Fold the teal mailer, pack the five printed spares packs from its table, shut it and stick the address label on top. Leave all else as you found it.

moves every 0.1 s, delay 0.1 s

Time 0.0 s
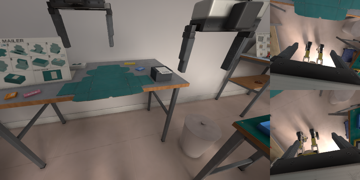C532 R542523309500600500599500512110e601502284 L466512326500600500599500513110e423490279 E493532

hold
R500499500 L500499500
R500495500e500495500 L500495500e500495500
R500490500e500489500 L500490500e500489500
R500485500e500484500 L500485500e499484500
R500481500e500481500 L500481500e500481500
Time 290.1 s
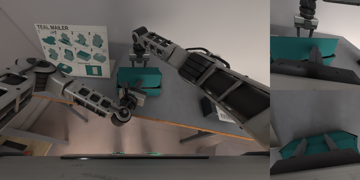C556 R505614369501599511600499499060e545553304 L506598329537521591593500463000e424556300 E500556

L499506500502499499500
L499506501
L500506501502499500500
L500506500501499500500
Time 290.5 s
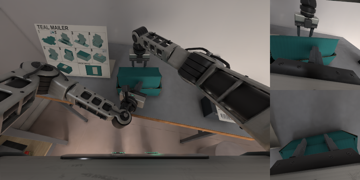C556 R505614369501599511600499499060e545553304 L506601329536518591593500463000e425558300 E500556

L500506500501499499500
L500506500501499499500
L500506500501499500500
L500505501501499500500
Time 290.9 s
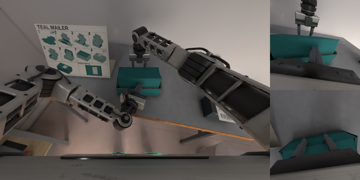C556 R505614369501599511600499499060e545553304 L506603328535516592593500464000e426561299 E500556

L500503502
L500502502
hold
hold
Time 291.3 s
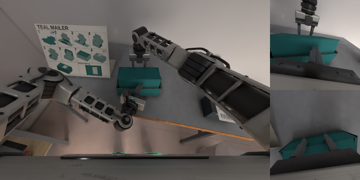C556 R505614369501599511600499499060e545553304 L506604328535515592594500465000e427562298 E500556

hold
L499498497498500500500e500496502
L498496493496500501500
L497490493492501503500
L498484494488501505500
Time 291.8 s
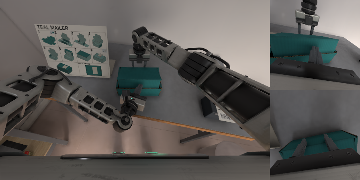C556 R505614369501599511600499499060e545553304 L506604326535518592594500465000e427561298 E500556

L499481496485502506500
L499480498484502507500e491471509
L499480499485503507500
L499482500485503506500
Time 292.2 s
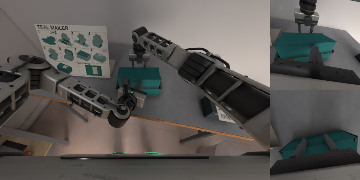C556 R505614369501599510600499499060e545553304 L505596324534539585593500463000e422551301 E500556

L500489506484502506500
L500496513484502507500
L500500517484502508500e499474504
L500500518485502507500
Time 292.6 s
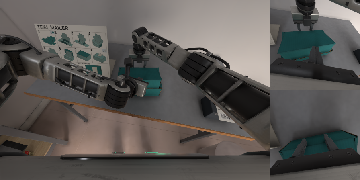C556 R505614369501599510600499499060e545553304 L505591327533561573591500459000e419540303 E500556

L501500515488501505500
L501500510491501504500
L500500505
L500500502498500501500
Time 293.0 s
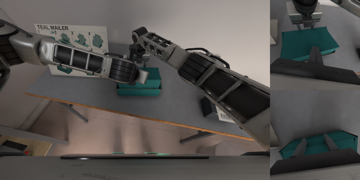C556 R505614369501599510600499499060e545553304 L505591333528575559590500457000e420533305 E500556

hold
hold
hold
L499502501
L498503502
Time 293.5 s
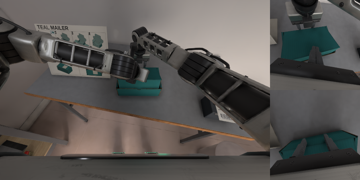C556 R505614369501599510600499499060e545553304 L505591334528577558590500457000e420532305 E500556

L497504504
L497504504
L497505504
L497504504
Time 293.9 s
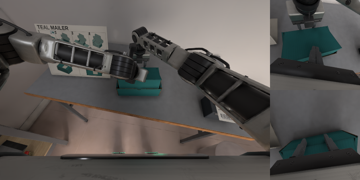C556 R505614369501599510600499499060e545553304 L504593335528577558590500457000e419533304 E500556

L497504504
L497504504
L498504503
L498504502
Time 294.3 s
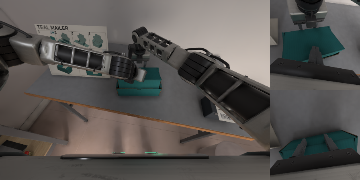C556 R505614369501599510600499499060e545553304 L503594337528577558590500457000e418534304 E500556

L499505500
L500505498e501499501
Re501499501 L500505498
L500507497
